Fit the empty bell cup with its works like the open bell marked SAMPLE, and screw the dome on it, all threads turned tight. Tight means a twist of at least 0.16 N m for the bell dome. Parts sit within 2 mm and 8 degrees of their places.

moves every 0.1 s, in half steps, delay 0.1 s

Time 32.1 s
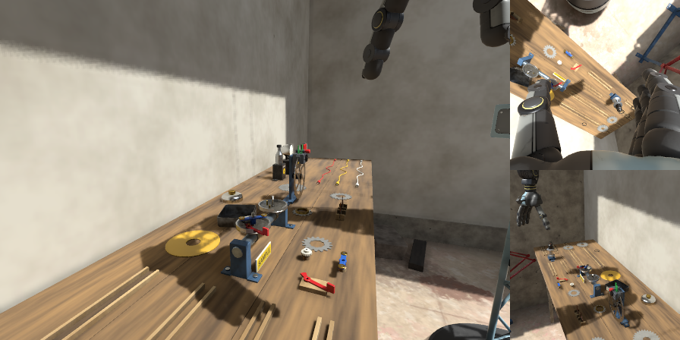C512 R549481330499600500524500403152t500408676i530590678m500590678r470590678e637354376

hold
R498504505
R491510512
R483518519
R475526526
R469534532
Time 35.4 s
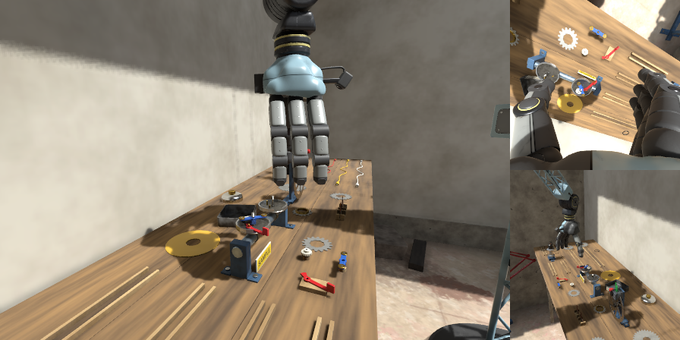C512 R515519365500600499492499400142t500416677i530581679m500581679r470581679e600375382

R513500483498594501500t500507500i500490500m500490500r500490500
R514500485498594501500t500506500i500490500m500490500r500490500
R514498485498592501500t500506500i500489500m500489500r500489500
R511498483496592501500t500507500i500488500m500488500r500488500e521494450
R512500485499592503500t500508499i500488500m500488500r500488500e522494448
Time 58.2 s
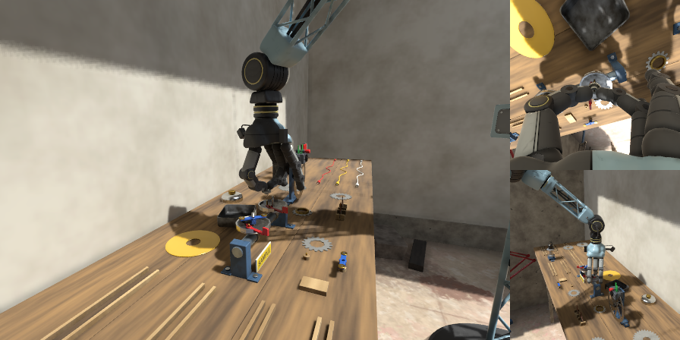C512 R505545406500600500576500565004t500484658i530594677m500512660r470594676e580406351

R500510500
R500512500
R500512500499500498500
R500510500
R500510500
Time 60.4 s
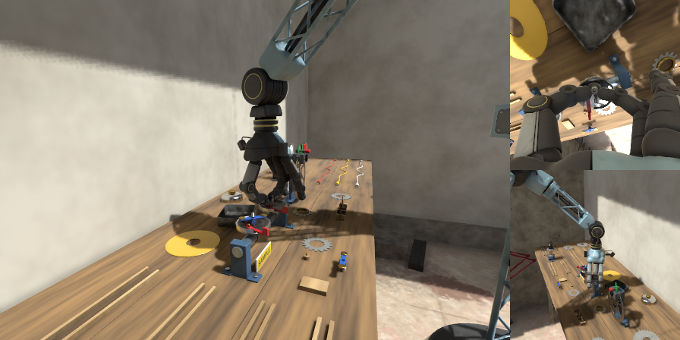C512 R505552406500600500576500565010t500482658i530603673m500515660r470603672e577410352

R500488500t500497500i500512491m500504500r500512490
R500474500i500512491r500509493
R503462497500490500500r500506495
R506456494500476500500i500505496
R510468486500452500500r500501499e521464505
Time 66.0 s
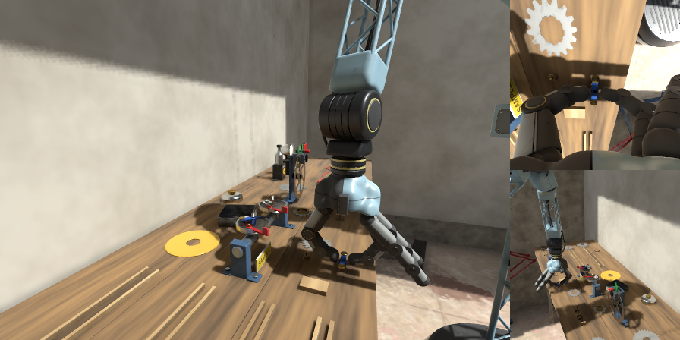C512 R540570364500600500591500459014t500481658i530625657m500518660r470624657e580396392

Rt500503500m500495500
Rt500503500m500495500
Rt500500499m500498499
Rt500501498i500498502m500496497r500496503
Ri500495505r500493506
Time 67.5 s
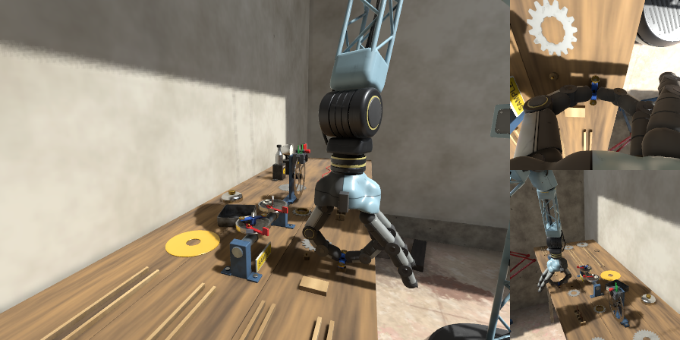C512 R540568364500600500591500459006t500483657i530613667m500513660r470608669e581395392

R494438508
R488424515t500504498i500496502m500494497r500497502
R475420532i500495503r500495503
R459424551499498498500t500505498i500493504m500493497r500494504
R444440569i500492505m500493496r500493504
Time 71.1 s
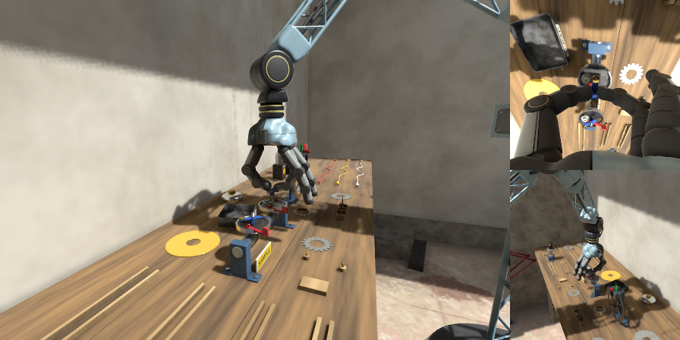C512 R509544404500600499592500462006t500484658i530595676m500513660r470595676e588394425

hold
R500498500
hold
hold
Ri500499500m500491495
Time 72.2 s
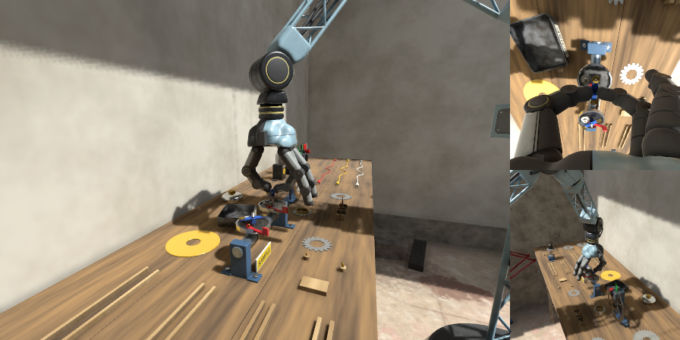C512 R509545404500600500592500461006t500484658i530594676m500513660r470595676e587395425

R500512500
R500510500
R500510500
R500512500
R500512500
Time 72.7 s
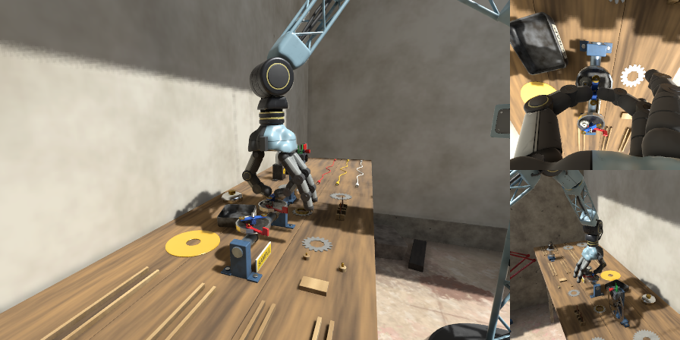C512 R509548404500600500592500461006t500484658i530594676m500513660r470595676e586397425

R500510500
R500510500
R500508500
hold
R500500500
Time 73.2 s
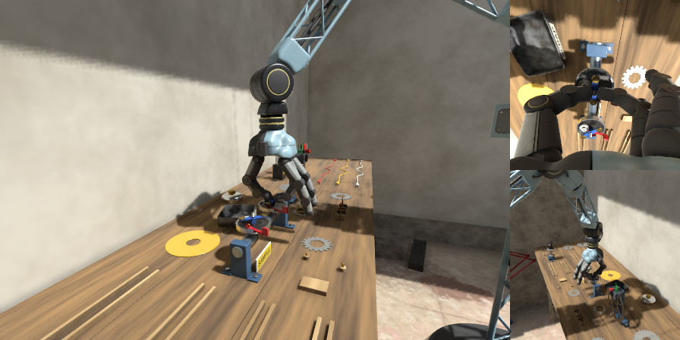C512 R509551404500600500592500461006t500484658i530594676m500513660r470595676e585398425

hold
hold
hold
hold
hold
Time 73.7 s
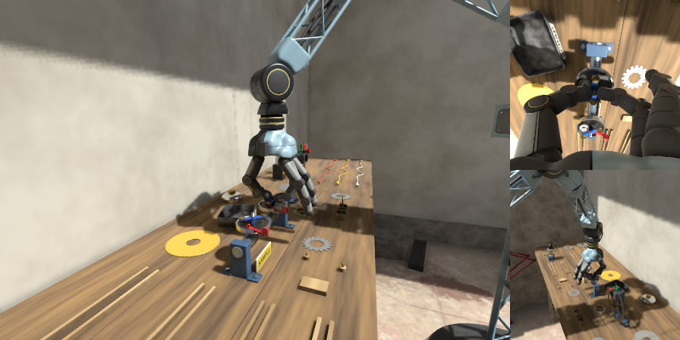C512 R509551404500600500592500461006t500484658i530594676m500513660r470595676e585398424

Rt500502499m500495497
Rt500501500m500499500
Rt500499500m500501500
hold
Rt500498500m500502500
Rt500498500m500502500
Rt500496500i500511495m500505500r500511494
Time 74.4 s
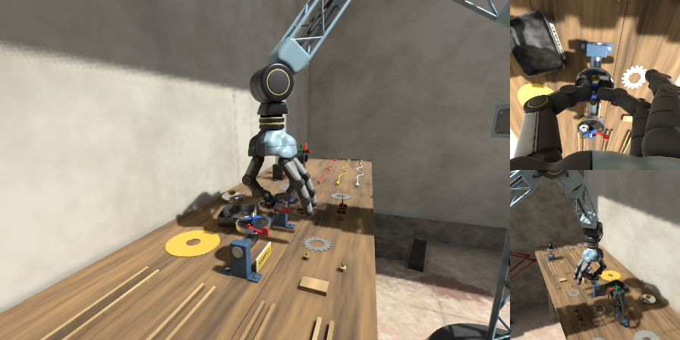C512 R509551404500600500592500461008t500483658i530594676m500514660r470595676e585398424

Rt500497500i500517491m500504500r500517491
Ri500521488r500517490
Ri500519487r500515490
R500496500r500513491
R500488500i500508493r500510493
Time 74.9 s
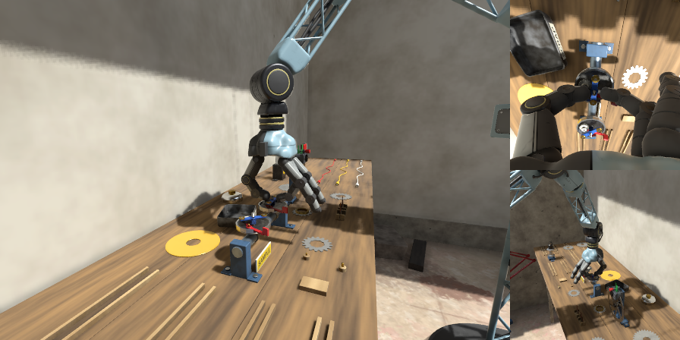C512 R509551404500600500592500461016t500480658i530616664m500518660r470613666e585398424

R500476500r500507495
R500466500i500503498
R500460500
R500460500500502500500r500502498
R500466500
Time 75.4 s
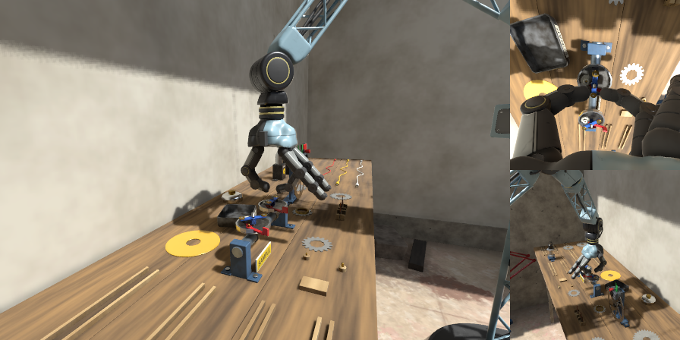C512 R509544404500600500592500461016t500479658i530625657m500519660r470623659e588394425

R500474500500502500500
R500482500500502500500
hold
hold
hold
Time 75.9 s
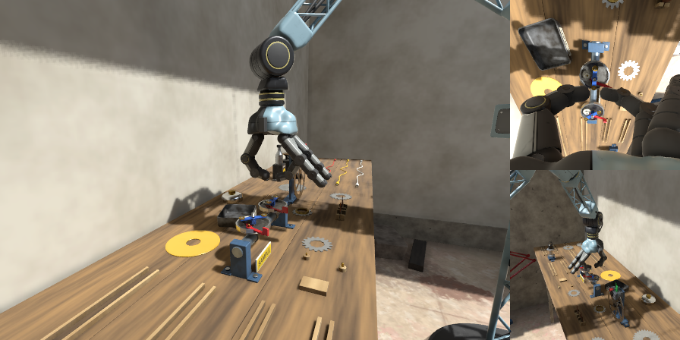C512 R509537404500600500591500459016t500479658i530625657m500519660r470623659e591391424

R500500500
Rt500499502m500501502r500503497
Rt500488511m500513511
Rt500465521m500538520
Rt500440517m500560516
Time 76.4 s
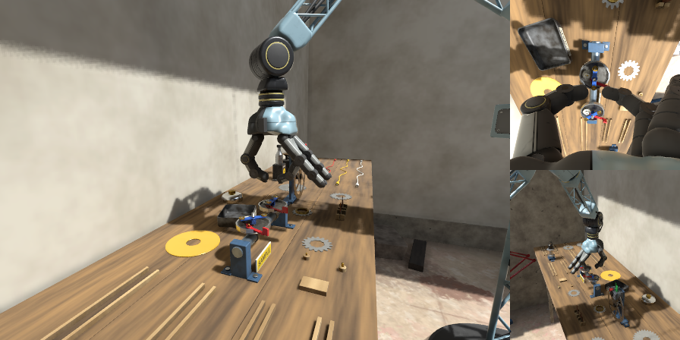C512 R509538404500600500591500459029t500473664i530624657m500526668r470623659e591391424

Rt500442508m500556506
Rt500463500
Rt500481496m500515497
Rt500491497
hold
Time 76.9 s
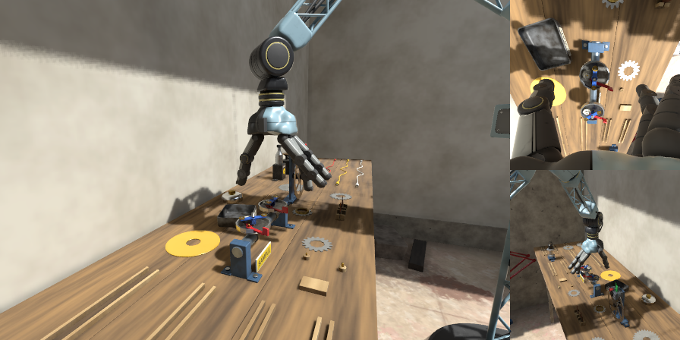C512 R509538404500600500591500459152t500412678i530624657m500589679r470622659e591391424

R498500505500504500500t500499499m500498500r500502498
R493500515500512500500t500505499m500494499
R485500529500520500500t500509500m500491500
R478500546500530500500t500510499m500491499
R471500561500542500500t500510500m500490500
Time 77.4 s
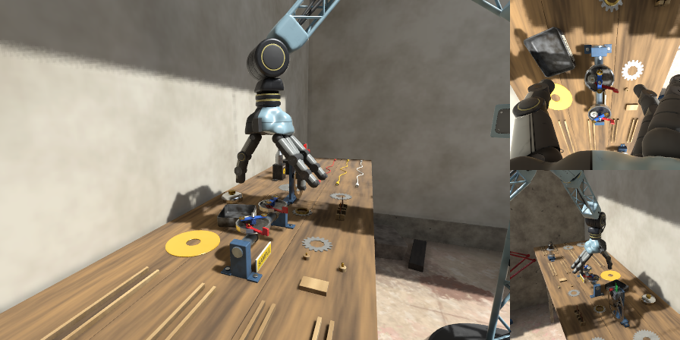C512 R506538408500600500586500449143t500415676i530625657m500582678r470621660e590391425

R463500575500552500500t500508500m500490500
R457500589500562500500t500507500m500490500
R453502600500570500500t500506500m500489500
R449502607501574502500t500506500m500489500
R448504610503576501500t500507499m500489500
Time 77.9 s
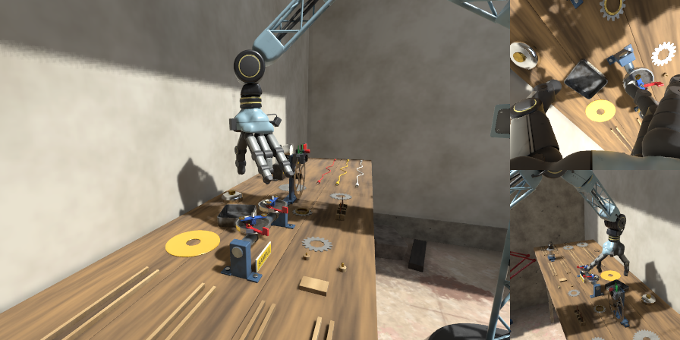C512 R495538432501600499545499411116t500427677i530624657m500566678r470621660e587398429

R446508611502576499500t500508499m500489500
R447514608502576499500t500508499m500488500
R450520605503572501500t500508500m500488500
R453524595503566501500t500509500m500488500
R459532582503556501500t500509500m500489500
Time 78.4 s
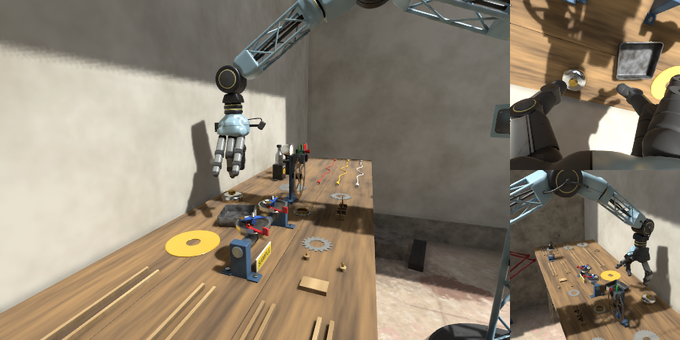C512 R481541462501600499475499403088t500437676i530624657m500548678r470621660e578414434

R470542564503544501500t500510500m500489500
R479544543503530501500t500509500m500488500
R489538523501516502500t500509500m500488500
R494530508501506502500t500510500m500495500
R501520502t500511500m500496500
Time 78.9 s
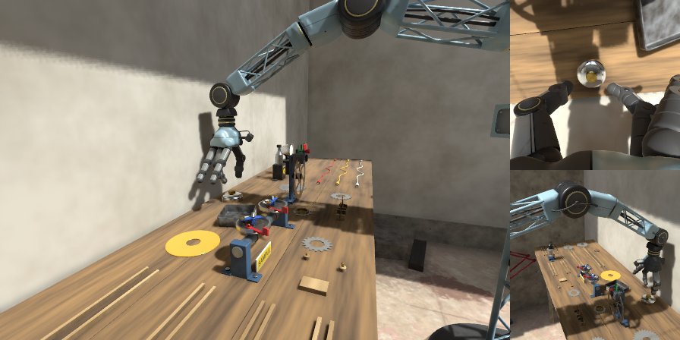C512 R475551475501600499446499416058t500450676i530624657m500531678r470621660e572433438

R501514497t500512500m500498500
R500512500t500512500
R500512500t500508500
R500512500t500502499i500499501m500494498r500502498
R500508500t500501500i500500499m500499500r500503497
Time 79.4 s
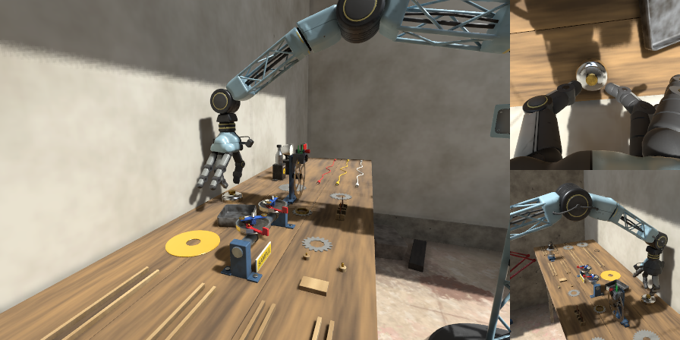C512 R475555475500600499446500416041t500464676i530624657m500529678r470621660e571435439

R500504500t500504500m500501500
Rt500502500m500499500
Rt500501500i500503497m500501500
Rt500503500m500501500
R502502499i500504496m500498500
R503506501t500502500i500505496m500501500
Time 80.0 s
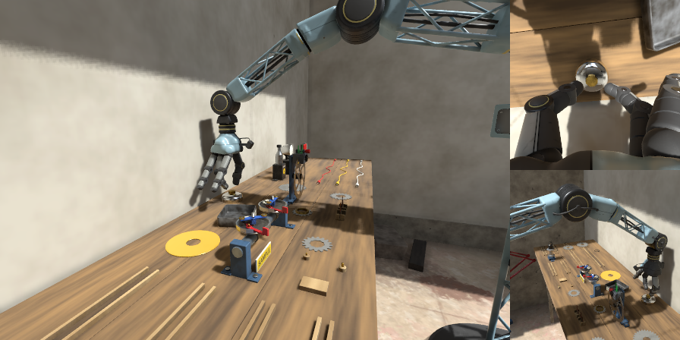C512 R475556475500600499446500416037t500467676i530620661m500528678r470621661e571436439

R503508501t500501500r500505496
R503510501
R503510501i500504496
R503512503r500501499
R503510503
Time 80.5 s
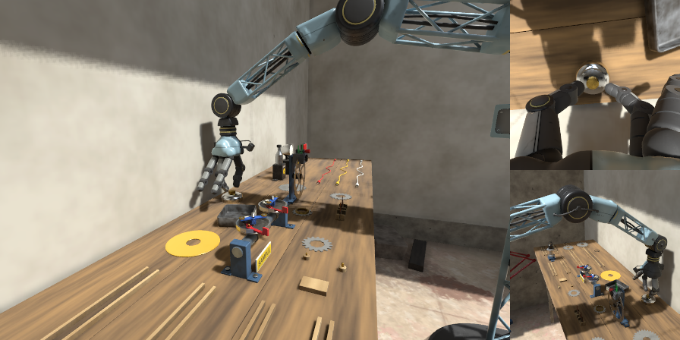C512 R475559475500600499446500416036t500469676i530623659m500528678r470625657e571437439

R503510503i500504496
R501508502
R501510502
R500510500501500502500i500504496
R502508499
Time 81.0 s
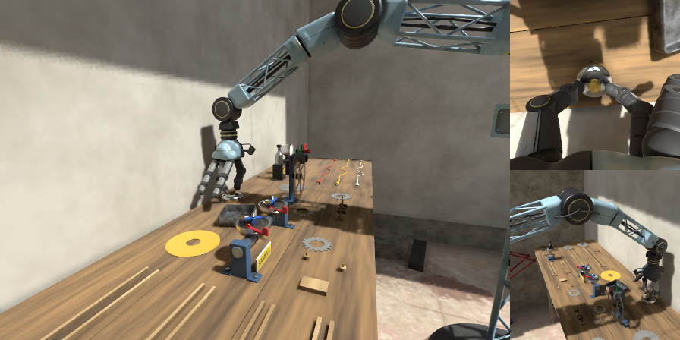C512 R476562476500600499446500416036t500469676i530622659m500528678r470625657e571439440

R500506500
R500508500i500503497
R500500500
Ri500503497m500501501
hold
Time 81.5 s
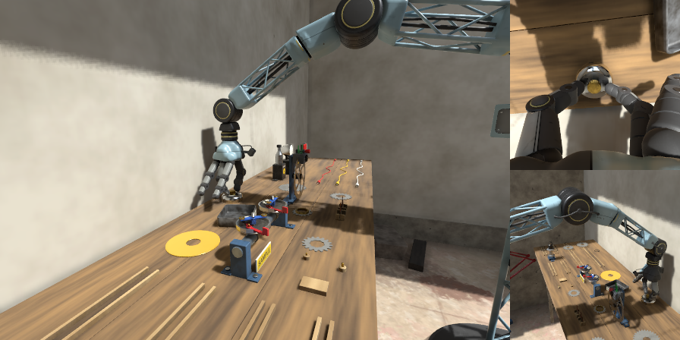C512 R476563476499600499446499416036t500469676i530621660m500528678r470625657e571439440

hold
Ri500503497
hold
Rt500501500i500504496
Rt500505500
Rt500508500
Rt500504500m500499500
Rt500502499i500503497m500492498r500498502
Ri500502498r500496503
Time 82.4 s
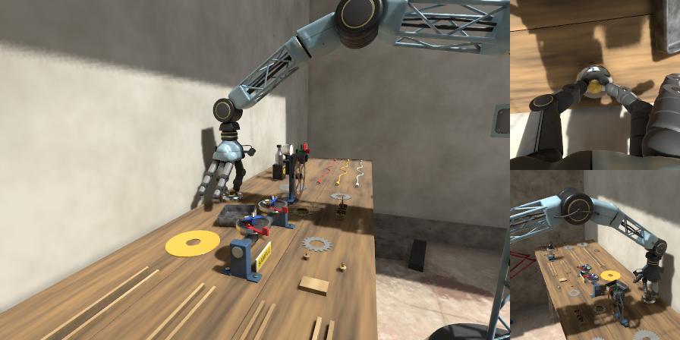C512 R476563476500600500446499416032t500473676i530620661m500529678r470625657e571439440

Ri500501499
Rt500503499m500494499r500497502
Rr500497503
hold
Rt500504499r500497502
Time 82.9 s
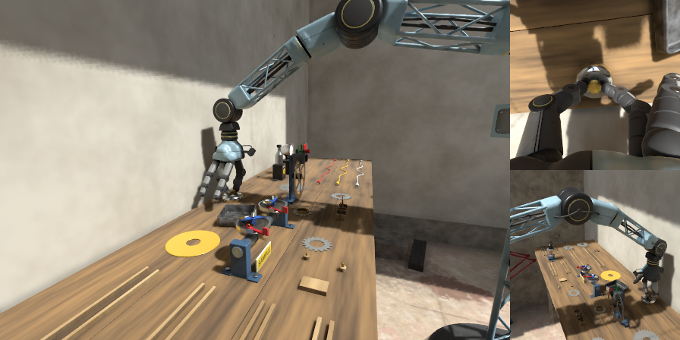C512 R476563476500600500446499416024t500474675i530618663m500522676r470620661e571439440

Ri500503498m500496499r500501499
Rr500501499
Rt500504499m500495499r500499501
Rt500505499i500500499m500494499r500497502
R502498499i500499501m500493498
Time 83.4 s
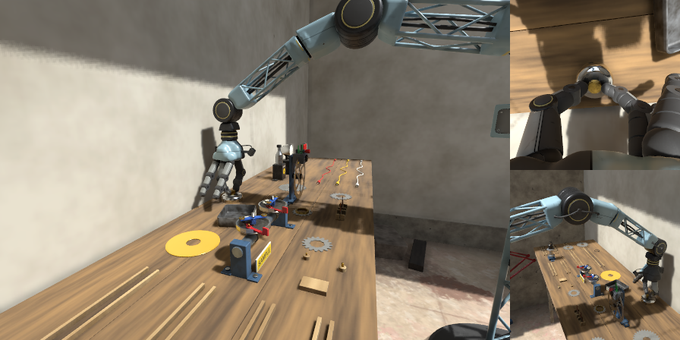C512 R476563476500600500446500416023t500475675i530620661m500521677r470618663e571439440

R502488499t500506499i500497503m500491498r500498502
R500476500t500507498i500495504m500490497r500498502
R499458498t500508498i500498501m500489497r500497502
R501444497500498500500t500510497i500499500m500487495r500501499
R504428488500492500500i500498501m500486495r500500499
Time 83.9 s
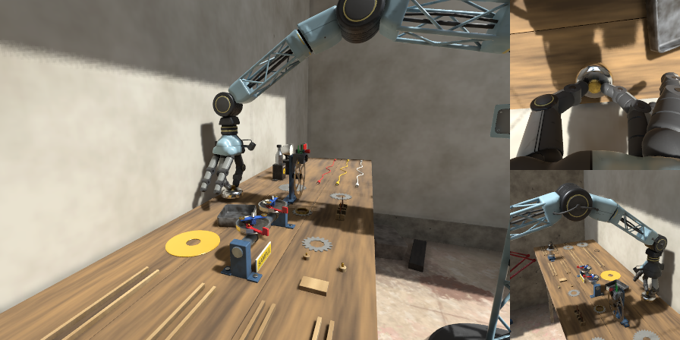C512 R476556476499600500446499416021t500476675i530616664m500520677r470614666e572435440

R511416477499484498500t500511496i500495503m500484494r500498501
R522416454499468498500t500511496i500495504m500483494r500495503
R531426432500452500500
R541446411500440500500t500513496i500497502m500481493r500496503
R547468398499432498500t500514495i500497502m500480492r500497502
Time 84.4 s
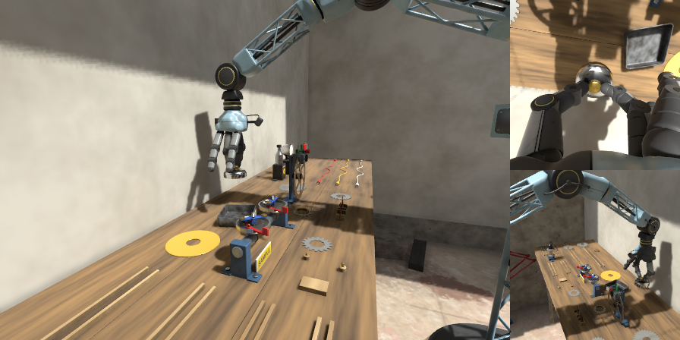C512 R481536464499600500473500404020t500477675i530611668m500520677r470611667e579415436

R547488394499428498500
R549496393499426498500t500515495i500497502m500478491r500497502
R551498393499426498500t500516494i500497502m500477490r500497502
R548498391499428498500t500517494i500497502m500475490r500496502
R547500394497430499500i500497502m500474489r500496502
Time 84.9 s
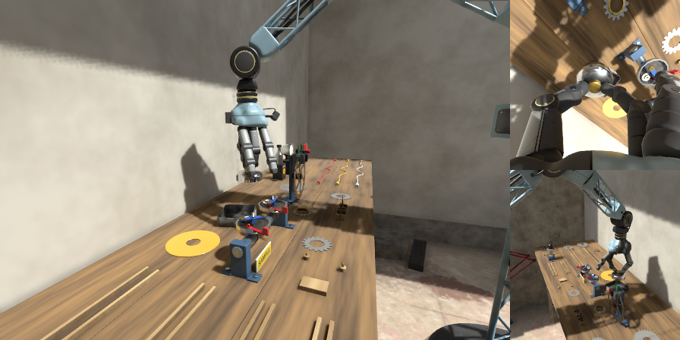C512 R495533435500600501541501409019t500477675i530607670m500520677r470607670e587398430

R545500401497432499500t500518493i500497501m500473488
R541498413499440498500m500472487r500497502
R535498424499450498500t500519492i500497501r500496502
R527500439497460499500t500520492i500496502m500470486r500496502
R522500454497468499500t500521491i500495503m500469485r500496502
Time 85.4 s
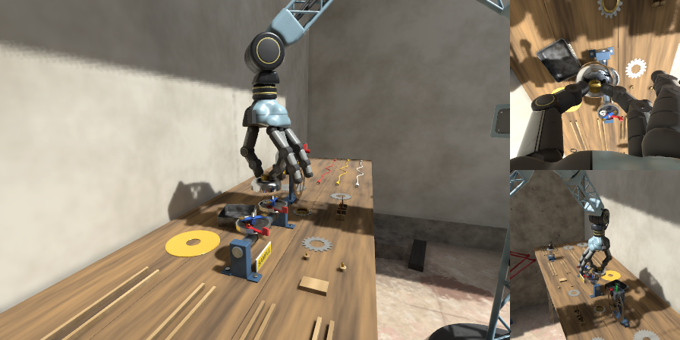C512 R506533410500600501584501446019t500477675i530602672m500520677r470601673e592390425

R515502469497478499500i500495503r500496502
R510504480499488498500i500496502r500496502
R505508490500494500500i500497501
R503510497
hold
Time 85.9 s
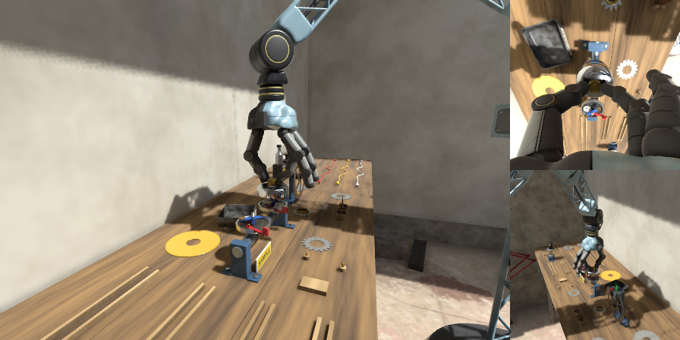C512 R509535404500600500592500460019t500477675i530596676m500519677r470596675e592389424

hold
hold
R499506498
R497514499
R498514501i500499501r500498501
R500512500
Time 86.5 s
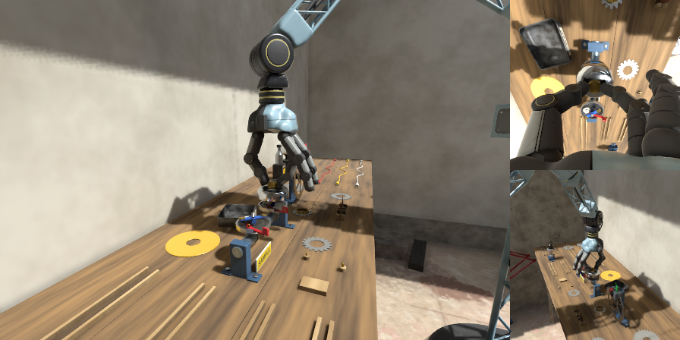C512 R509537404500600500591500459019t500477675i530595676m500519677r470596676e591390424

R502510499
R500510500
R500510500
R500508500
hold
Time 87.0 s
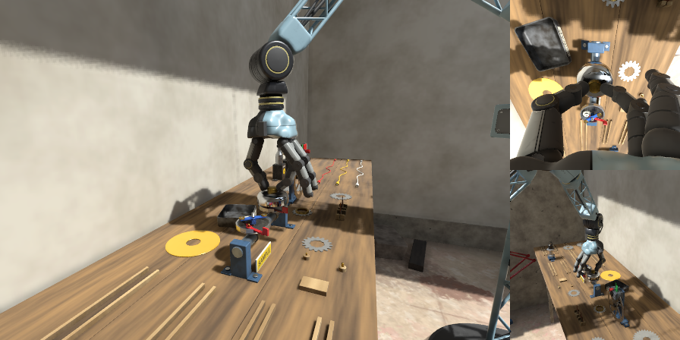C512 R509540404500600500591500459019t500477675i530595677m500519677r470594676e590392424

hold
R499502498500534500500
R499502498500568500500
R499500498500588500500
R499502498500598500500
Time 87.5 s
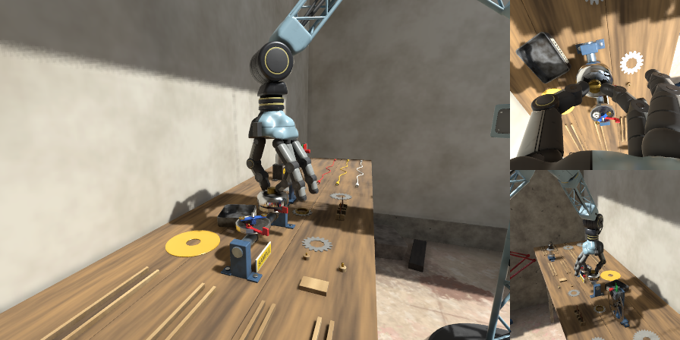C512 R509540404500600500573500432019t500478675i530595677m500519677r470594676e589391421

R499502498502602499500
R499502498502602499500
R497502499502600499500
R497502499500600500500
R497502499500602500500
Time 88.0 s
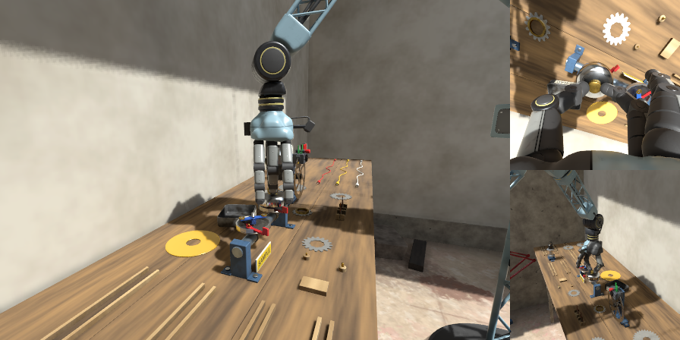C512 R508540404501600500487500401019t500478675i530595677m500519677r470594676e588388408

R497502499502602499500
R497502499502600499500
R498502501503600501500
R498502501503600501500
R498502501502600499500m500468484
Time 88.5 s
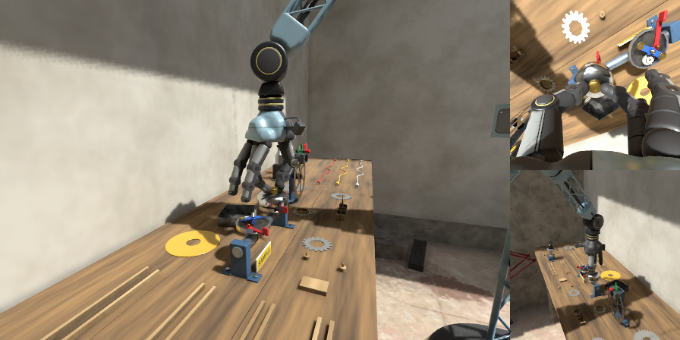C512 R508540403500600500411500454018t500478675i530595677m500519677r470594676e587388394

R498502501500600500500
R499502503503602501500e494508443
R501502502502602499500
R501502502502600499500
R501502502503600501500
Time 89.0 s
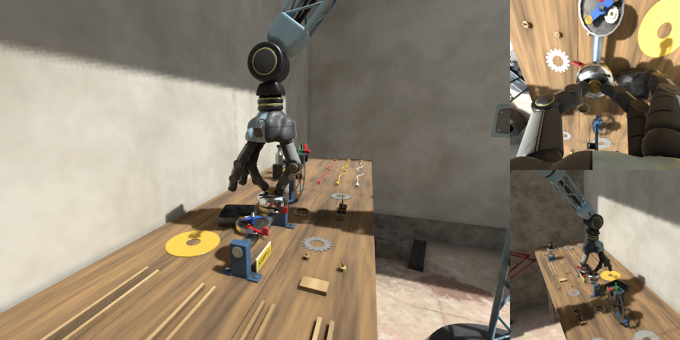C512 R508540403501600500411501546018t500478675i530595677m500519677r470594676e586389380

R501502502503600501500
R501502502500598500500
R503502501500596500500
R503500501502594499500
R502500499502594499500e496524442
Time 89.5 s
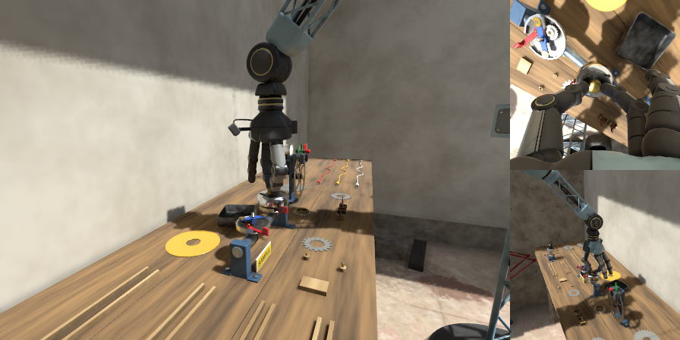C512 R508540404500600500485501599018t500477675i530595677m500519677r470594676e585393368

R502502499503596501500
R502500499503596501500
R502500499502594499500
R502500499500592500500
R501500497500592500500
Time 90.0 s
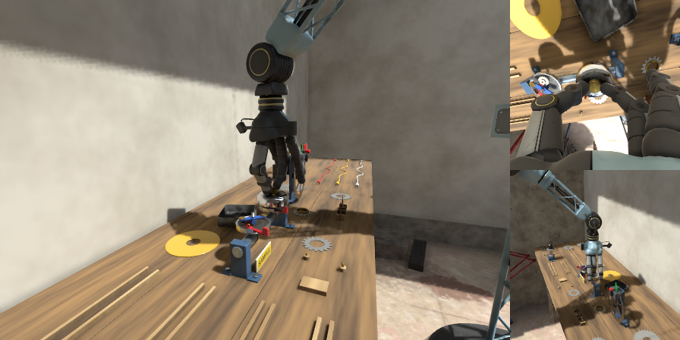C512 R508540404500600500569500573018t500478675i530595677m500519677r470594676e584399354

R501500497502586499500
R501502497502574499500
R501500497500542500500
R501500497500514500500
hold
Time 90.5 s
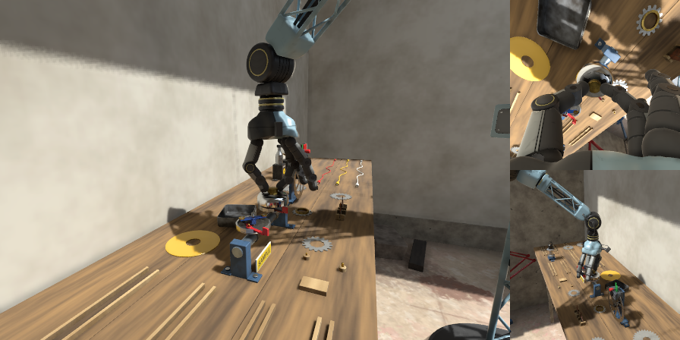C512 R508540403500600500598500519018t500477675i530595677m500519677r470594676e583405345

hold
R500500500500500500500
hold
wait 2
R500500500500500500500
hold
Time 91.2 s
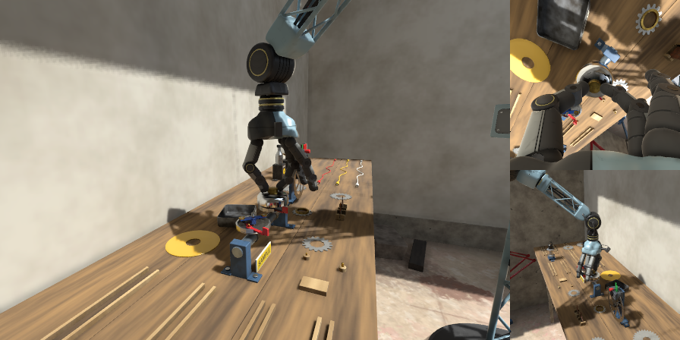C512 R508540403500600500598500518018t500477675i530595677m500519677r470594676e583405345

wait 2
Rt500519493m500470486
Rt500509497m500486495
R501500497500498500500t500499500m500499500
R501500497500496500500m500501500
hold
Rt500500499
Rt500499500m500501500
Rt500494500i500506497m500506500r500506497
Rt500490500i500517491m500511500r500516491
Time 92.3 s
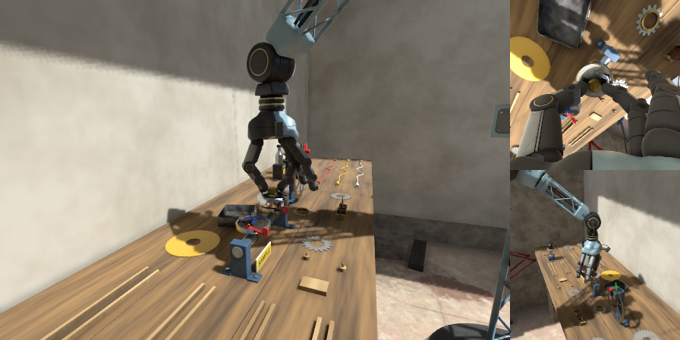C512 R509540403500600500598500520023t500475675i530595677m500522677r470594676e583405345

Ri500520488m500509500r500520489
Rt500495500i500519487r500520488
Ri500514490m500501501r500514490
Ri500510492r500509493
R500496500500476500500
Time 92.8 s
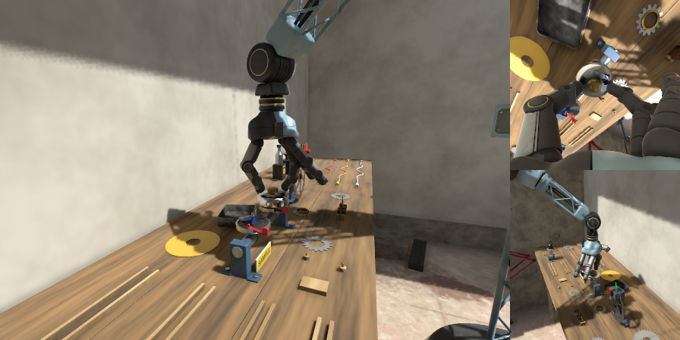C512 R509540403500600500598500520042t500466675i530618662m500532678r470619662e583405345

R498492501500440500500i500503497r500505496
R498492501499418498500
R501496502499412498500
R500500500498410501500r500501499
R500500500498408501500r500502498
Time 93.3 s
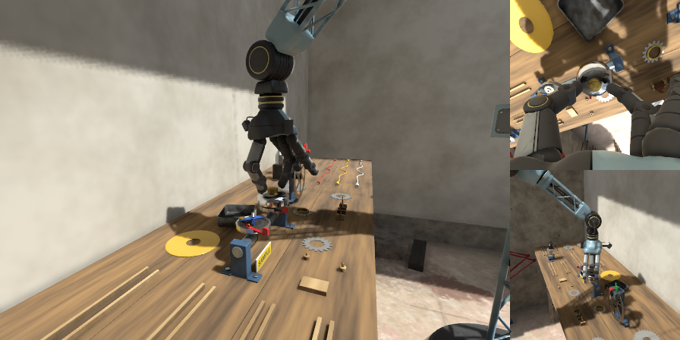C512 R508539403501600501573499569042t500466675i530624657m500531678r470623659e584399352

R501500502499406498500e501480540
R500500500499406498500
R499500498498406501500r500503497
R499498503498406501500
R501498502497404499500
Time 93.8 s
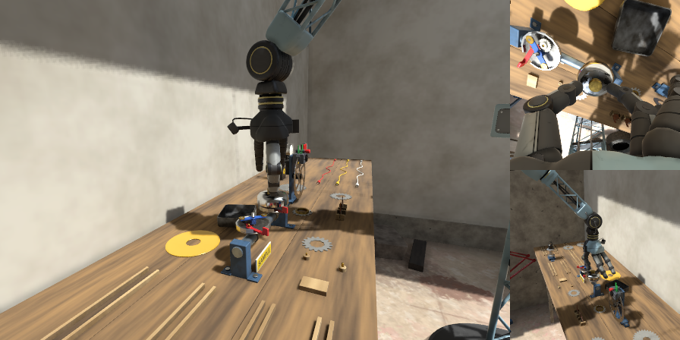C512 R508539403500600500491500600042t500466675i530624657m500531678r470623659e585393364

R500500500499402498500
R500500500500402500500
R500500500498402501500
R500498500497402499500e503490545
R500498500497404499500
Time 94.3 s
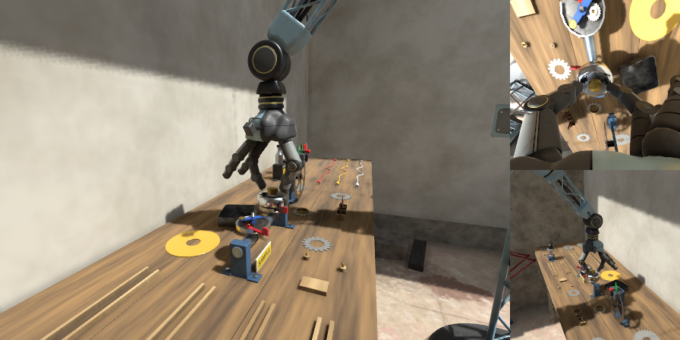C512 R508539403500600501415500552042t500466675i530624657m500531678r470622659e586389378

R500500500498402501500
R501500502498400501500
R501500502499398498500
R499500498500398500500
R499500498498398501500
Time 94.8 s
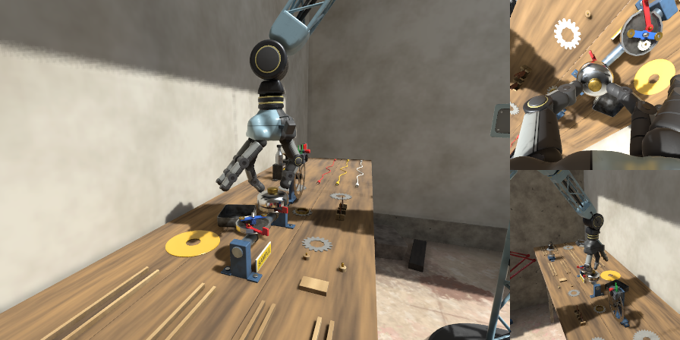C512 R508539404500600500408501460042t500466675i530624657m500531678r470622659e587387391

R501498502497398499500
R501500502499398498500
R500500500498398501500
R502500499498398501500
R501500502498400501500
